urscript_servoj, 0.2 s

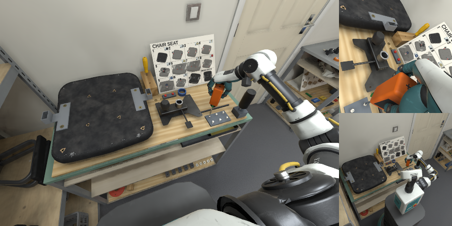R joints 14 62 106 80 -75 -24, 460 -413 207, 1 -1 -100, 77 63 0, 36, tips 15 21 124, 24 71 125, 7 72 126, -10 43 56, -22 42 51. Torso joints 381. Base. Head -20 50. Camera 72 -32 677, 59 -22 -78, -34 -94 0
servoj([0.2379, 1.0887, 1.8500, 1.4007, -1.3111, -0.4198])
rq_move(160)
set_thumb([0.015, 0.021, 0.124])
set_index([0.024, 0.071, 0.125])
set_middle([0.007, 0.072, 0.126])
set_ring([-0.010, 0.043, 0.056])
set_little([-0.022, 0.042, 0.051])
set_torso([0.381])
set_base([0.000, 0.000, 0.0000])
set_head([-0.3480, 0.8734])

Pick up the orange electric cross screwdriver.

servoj([0.2369, 1.0870, 1.8497, 1.3988, -1.3107, -0.4204])
rq_move(198)
set_thumb([0.017, 0.054, 0.113])
set_index([0.022, 0.054, 0.120])
set_middle([0.006, 0.055, 0.120])
set_ring([-0.010, 0.044, 0.056])
set_little([-0.021, 0.041, 0.052])
set_base([0.000, 0.000, -0.0005])
